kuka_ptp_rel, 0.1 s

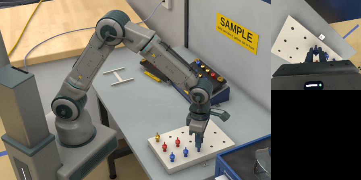R joints 65 28 -7 103 4 49 2, 231 -469 876, 0 0 -100, -97 -25 0, 17. Torso joints 435. Base. Camera -667 -939 1782, 64 53 -55, 60 -80 -7

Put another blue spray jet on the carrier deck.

PTP_REL {A1 -1.44, A2 -1.61, A3 -0.01, A4 0.53, A5 -0.28, A6 1.05, A7 1.57}
GRIP(0.3)
